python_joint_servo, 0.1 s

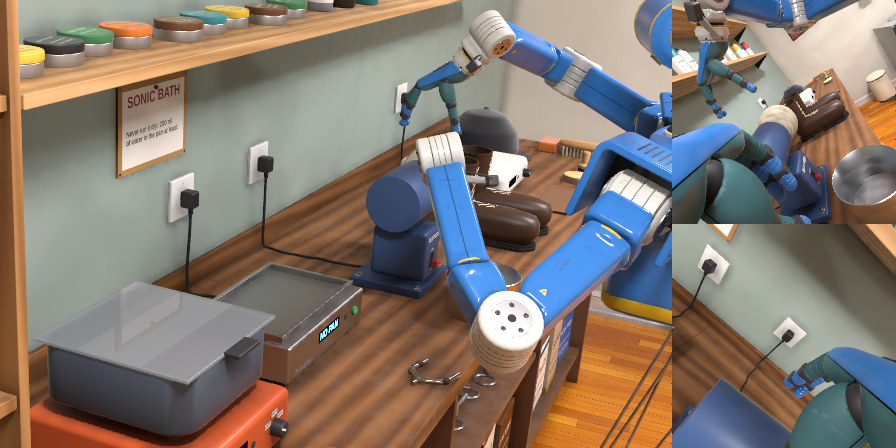R joints 92 53 -55 107 -108 97 -110, 561 -63 353, 0 0 -100, 100 0 0, 96, tips 15 -12 123, 21 106 124, 4 106 125. L joints 18 58 8 131 102 -76 -11, 413 169 253, 4 -34 -94, -42 85 -33, 26, tips 15 -26 124, 21 -67 125, 4 -67 125. Torso joints 630. Camera -225 1833 812, 44 -84 -32, -87 -48 7
right.servo_j([1.610, 0.923, -0.959, 1.871, -1.884, 1.689, -1.912])
right.gripper.move(0.096)
right.move_thumb(0.015, -0.012, 0.123)
right.move_index(0.021, 0.106, 0.124)
right.move_middle(0.004, 0.106, 0.125)
left.servo_j([0.311, 1.011, 0.135, 2.294, 1.779, -1.319, -0.198])
left.gripper.move(0.026)
left.move_thumb(0.015, -0.026, 0.124)
left.move_index(0.021, -0.067, 0.125)
left.move_middle(0.004, -0.067, 0.125)
torso.move(0.630)

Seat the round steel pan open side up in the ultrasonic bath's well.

left.servo_j([0.360, 0.925, 0.021, 2.260, 1.801, -1.314, -0.345])
left.move_index(0.021, -0.068, 0.126)
